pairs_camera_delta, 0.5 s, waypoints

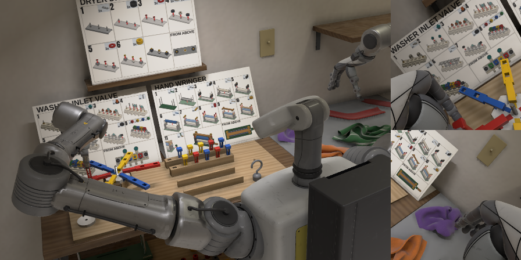R 528 -139 1563, 8 90 42, -46 -34 82, 104, tips 9 -10 133, 25 112 135, 7 113 135, -11 113 131. L -347 102 1399, 11 89 45, 35 38 -85, 4, tips 16 -36 134, 17 -63 135, 7 -49 68, -11 -46 60. Base. Camera 826, -8 -90 -42

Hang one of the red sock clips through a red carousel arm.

R: position x=+0 y=+0 z=+0 thumb thumb_x=+0 thumb_y=+0 thumb_z=+0 | L: position x=+3 y=+24 z=+10 grip=-4 thumb thumb_x=+4 thumb_y=-30 thumb_z=-13 index index_x=+5 index_y=+30 index_z=-15 middle middle_x=+0 middle_y=+0 middle_z=+0 ring ring_x=+0 ring_y=+0 ring_z=+0 | base forward=+0 left=+0 turn_left=+0.0
